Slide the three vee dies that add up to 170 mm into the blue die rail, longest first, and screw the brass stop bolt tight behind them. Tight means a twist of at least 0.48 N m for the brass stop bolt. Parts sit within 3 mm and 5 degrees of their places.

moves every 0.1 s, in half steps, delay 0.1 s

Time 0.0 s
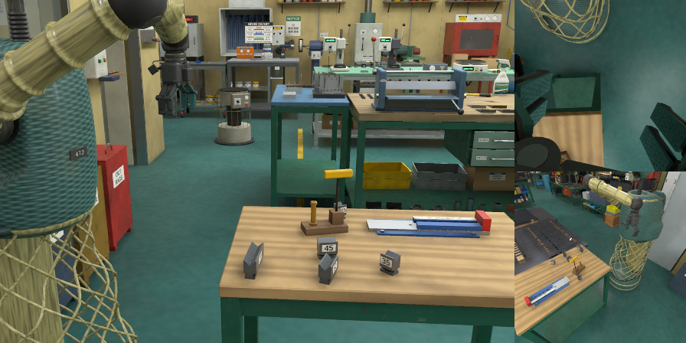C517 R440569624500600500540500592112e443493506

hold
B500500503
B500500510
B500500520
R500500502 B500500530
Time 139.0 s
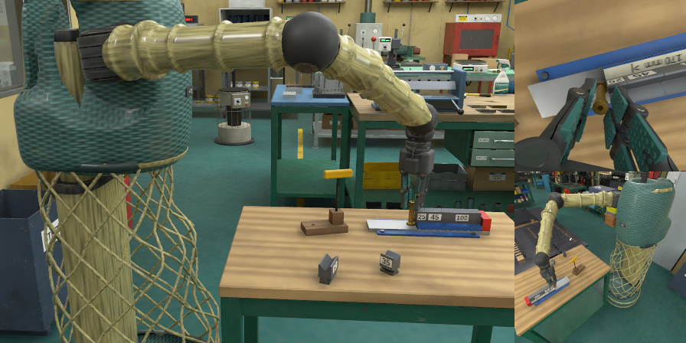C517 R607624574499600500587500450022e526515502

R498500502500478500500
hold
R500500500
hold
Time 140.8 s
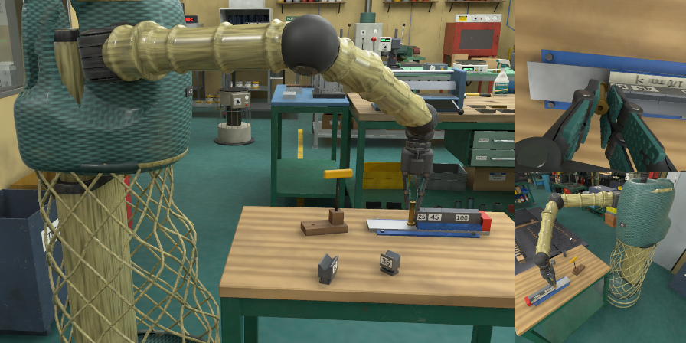C517 R607624574499600500595500470013e526515501

R498498500500580500500
R498498502500580500500
R498498500500580500500
R500498502500580500500
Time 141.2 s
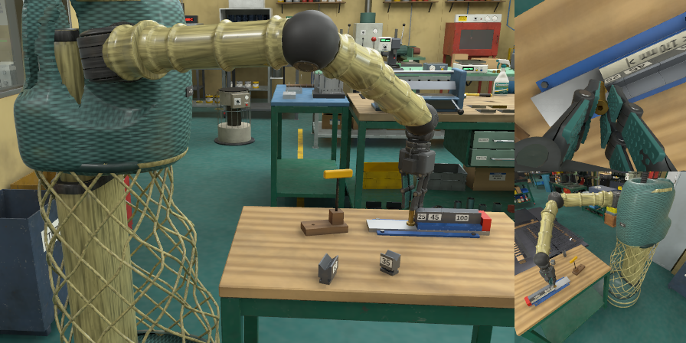C517 R607624574499600500565500424013e526513502

R500498502500580500500
R500498502500580500500
R500498500500580500500
R500498500500580500500
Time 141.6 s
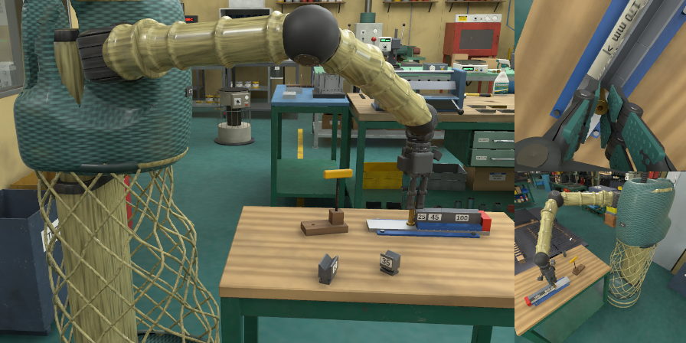C517 R607624574500600501511501401013e526511504

R500498500500580500500
R500498500500580500500
R500498502500580500500
R500498502500580500500
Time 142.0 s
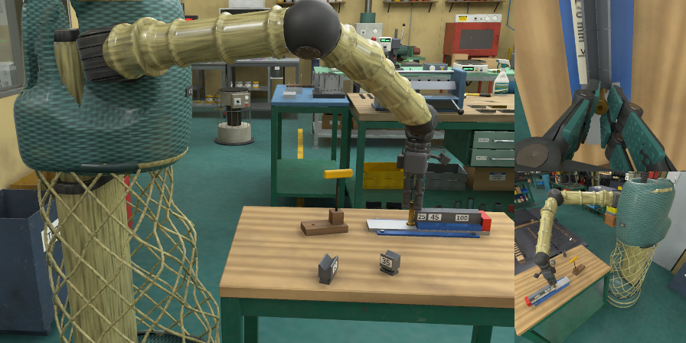C517 R607624574500600501453501412013e527508505

R500498502500580500500
R498498500500580500500
R498498500500580500500
R500498502500580500500
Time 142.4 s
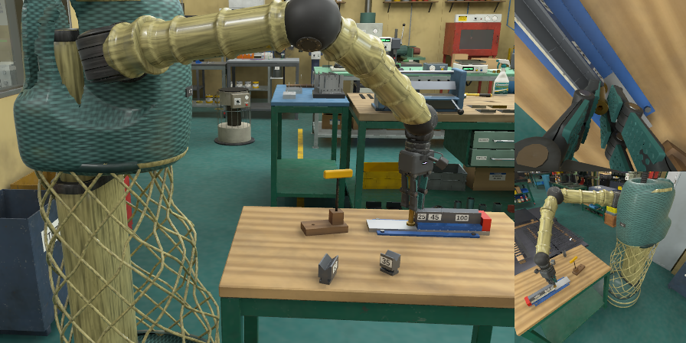C517 R607624574501600501411501454013e527504507

R500498502500580500500
R500498502500580500500
R500498500500566500500
R500498500500534500500
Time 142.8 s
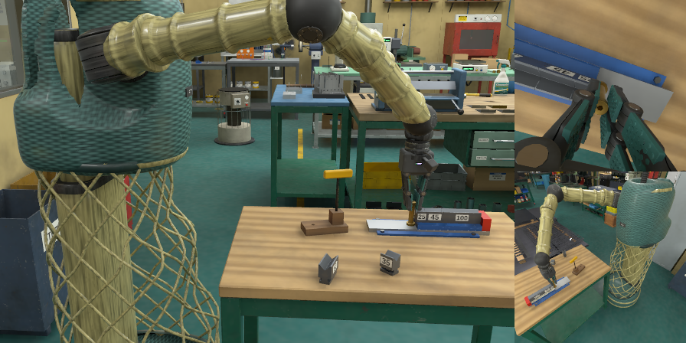C517 R607624574501600501401501511013e528500511

hold
hold
R500500500500500500514
R500500500500500500509
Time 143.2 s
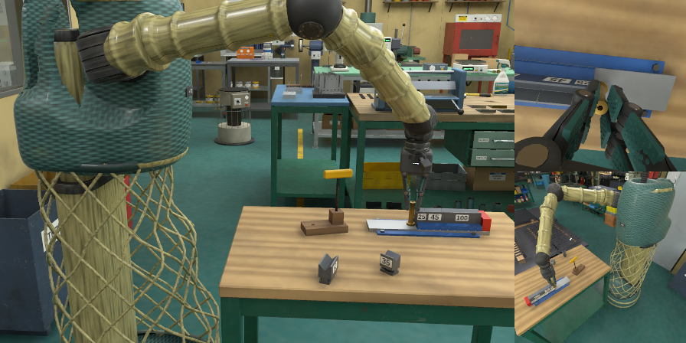C517 R607624574501600501403501526013e528499512

hold
hold
hold
hold
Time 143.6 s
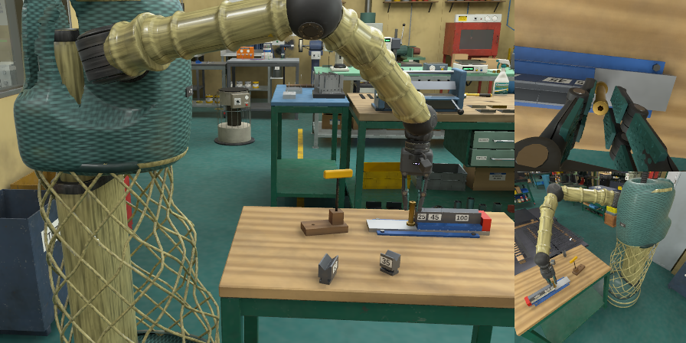C517 R607624574501600501404501526022e528499512

R498498502500482500500
R498498502500446500500
R500500500500418500500
R500500498500410500500
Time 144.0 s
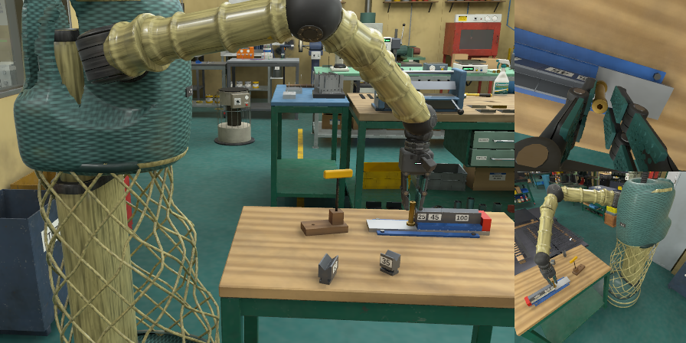C517 R606624574501600501400501500022e528500510

R500500500500408500500
R500500500500408500500
R500500500500408500500
R500500500500406500500
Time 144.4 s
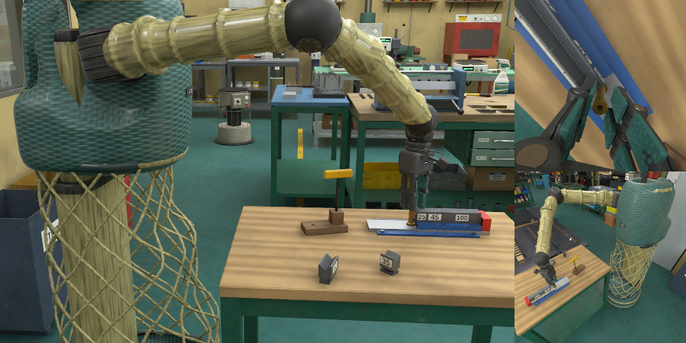C517 R607624574500600501422501437022e527505507

R500502502500406500500
R500500502500408498500
R498500500500408500500
R498498500500408500500
